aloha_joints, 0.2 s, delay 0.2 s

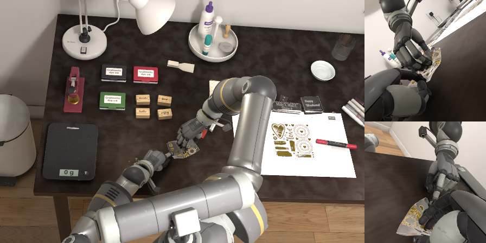R joints -33 122 -9 86 15 50 43, 489 -440 775, -6 7 -100, 29 96 5, 15, tips 13 29 102, 17 56 104, 3 58 105, -11 56 102, -23 57 92. L joints 74 -7 -88 71 50 -24 -1, 512 -326 747, 6 -38 -92, -16 91 -38, 0, tips 27 -65 80, 24 -92 102, 5 -33 54, -8 -32 50, -18 -32 46. Torso joints 166. Camera -20 426 2360, 31 -48 -82, -72 -68 12
[1.287, -0.123, -1.537, 1.235, 0.881, -0.417, -0.016, 0.00, 0.027, -0.065, 0.080, 0.024, -0.092, 0.102, 0.005, -0.033, 0.054, -0.008, -0.032, 0.050, -0.018, -0.032, 0.046, -0.582, 2.138, -0.165, 1.502, 0.265, 0.870, 0.757, 0.19, 0.013, 0.029, 0.102, 0.017, 0.056, 0.104, 0.003, 0.058, 0.105, -0.011, 0.056, 0.102, -0.023, 0.057, 0.092, 0.166]

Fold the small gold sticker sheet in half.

[1.289, -0.126, -1.541, 1.230, 0.883, -0.423, -0.018, 0.00, 0.027, -0.066, 0.079, 0.023, -0.087, 0.105, 0.004, -0.033, 0.054, -0.008, -0.032, 0.049, -0.019, -0.031, 0.046, -0.560, 2.242, -0.237, 1.569, 0.288, 0.745, 0.777, 0.09, 0.014, 0.034, 0.101, 0.017, 0.052, 0.104, 0.003, 0.055, 0.104, -0.011, 0.052, 0.103, -0.023, 0.054, 0.092, 0.166]
